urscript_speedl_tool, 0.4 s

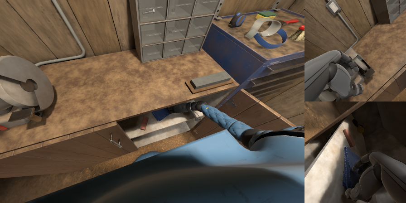R 169 723 371, -22 90 38, -97 -20 -9, 49, tips 17 14 123, 27 80 125, 6 80 125, -16 81 121. L -406 107 62, 1 100 -7, 16 -7 -98, 34, tips 16 -22 123, 26 -72 125, 6 -72 124, -15 -73 121. Camera 1243, 0 84 54, 100 0 0

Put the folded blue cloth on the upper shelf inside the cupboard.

speedl(in_tool([0.000, 0.001, 0.003, 0.00, 0.00, 0.00]), a=5) # right
rq_move(124) # right
set_thumb([0.000, 0.000, 0.000]) # right
set_index([0.000, 0.000, 0.000]) # right
set_middle([0.000, 0.000, 0.000]) # right
set_ring([0.000, 0.000, 0.000]) # right
speedl(in_tool([0.000, -0.001, 0.002, 0.00, 0.00, 0.00]), a=5) # left
rq_move(164) # left
set_thumb([0.000, 0.000, 0.000]) # left
set_index([0.000, 0.000, 0.000]) # left
set_middle([0.000, 0.000, 0.000]) # left
set_ring([0.000, 0.000, 0.000]) # left
